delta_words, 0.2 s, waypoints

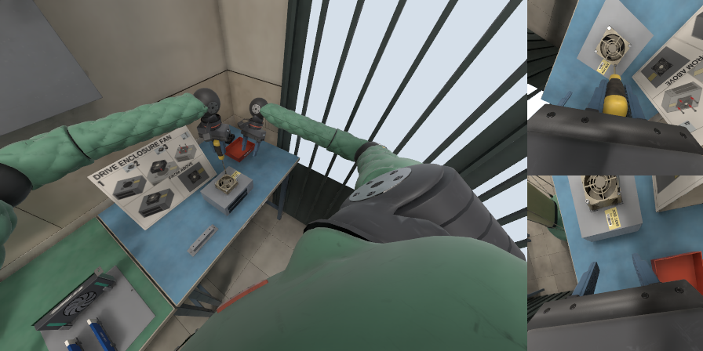R -71 600 653, -25 91 -34, -81 0 58, 60. L -185 501 551, 1 100 0, -98 1 22, 29. Base. Head -38 50. Camera 763, 0 77 64, 100 0 0

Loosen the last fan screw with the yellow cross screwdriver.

R right 0 L down 3 away 1 tipaway 0 close 29 B500500500
